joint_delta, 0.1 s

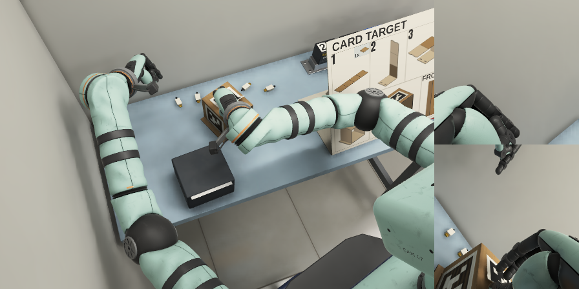R joints 75 22 -57 93 52 -128 119, 598 -26 110, 35 -22 -91, 91 -16 38, 13, tips 13 26 105, 18 52 105, 4 52 105. L joints 77 25 -15 50 90 -75 21, 717 78 179, -2 -54 -84, -90 38 -22, 0, tips 18 -37 67, 14 -40 105, 5 -37 63. Torso joints 218. Base. Camera 150 275 872, 42 -26 -87, -56 -83 -2

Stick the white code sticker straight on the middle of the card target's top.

R499502499501499502499501t500500500m500500500 Lt500500500i500499500m500500500 B500500500
